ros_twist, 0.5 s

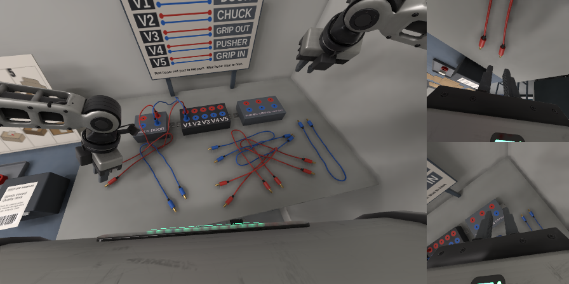R 509 -302 228, 55 -15 -82, -26 -97 0, 24. L 271 308 74, -28 47 -84, -77 -63 -10, 23. Base. Head -3 57. Camera 109 -4 465, 54 -3 -84, -6 -100 0

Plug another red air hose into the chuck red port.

right_twist: {linear: {x: 0.000, y: 0.000, z: 0.000}, angular: {x: 0.00, y: 0.00, z: 0.00}}
right_gripper: {position: 0.024}
left_twist: {linear: {x: 0.005, y: 0.000, z: -0.074}, angular: {x: 0.04, y: 0.04, z: 0.11}}
left_gripper: {position: 0.023}
cmd_vel: {linear: {x: 0.000, y: 0.000}, angular: {z: 0.000}}
head: {pan: 0.00, tilt: 0.00}
